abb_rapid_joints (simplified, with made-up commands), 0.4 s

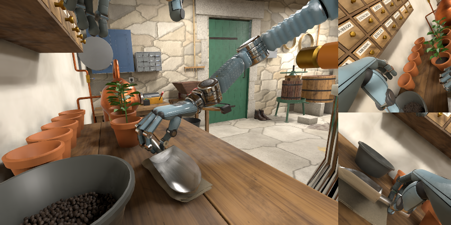R joints 63 17 -88 68 -22 -13 96, 544 210 39, 17 25 -95, 54 78 31, 12, tips 16 74 126, 26 101 128, 6 104 128, -11 105 122, -28 97 106. L joints 12 64 19 122 58 -84 24, 476 363 307, 0 0 -100, -100 0 0, 108, tips 16 -23 126, 25 -155 127, 6 -155 127, -11 -156 122, -28 -156 103. Torso joints 490. Camera 322 582 228, 42 -88 -22, -91 -42 -5
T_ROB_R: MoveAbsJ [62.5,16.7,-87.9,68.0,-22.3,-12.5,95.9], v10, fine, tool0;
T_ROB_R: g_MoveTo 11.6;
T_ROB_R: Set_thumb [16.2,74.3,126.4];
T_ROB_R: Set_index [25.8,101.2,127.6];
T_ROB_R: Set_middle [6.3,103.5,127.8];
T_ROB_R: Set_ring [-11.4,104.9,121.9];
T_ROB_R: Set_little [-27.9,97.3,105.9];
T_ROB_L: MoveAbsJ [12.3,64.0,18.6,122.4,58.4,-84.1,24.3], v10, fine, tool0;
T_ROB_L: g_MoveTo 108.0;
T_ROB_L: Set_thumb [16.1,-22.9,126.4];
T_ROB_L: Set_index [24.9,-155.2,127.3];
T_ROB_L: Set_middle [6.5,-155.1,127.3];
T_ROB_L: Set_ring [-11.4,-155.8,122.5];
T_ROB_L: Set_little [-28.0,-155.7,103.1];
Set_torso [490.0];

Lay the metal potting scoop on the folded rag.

T_ROB_R: MoveAbsJ [61.2,15.9,-86.8,66.4,-23.5,-11.5,95.6], v20, fine, tool0;
T_ROB_R: g_MoveTo 0.0;
T_ROB_R: Set_thumb [18.9,98.3,115.4];
T_ROB_R: Set_index [22.6,83.8,122.1];
T_ROB_R: Set_middle [5.8,91.2,124.2];
T_ROB_R: Set_ring [-11.3,102.1,121.4];
T_ROB_R: Set_little [-27.8,97.1,105.9];
T_ROB_L: MoveAbsJ [12.3,63.9,18.6,122.4,58.4,-84.1,24.3], v10, fine, tool0;
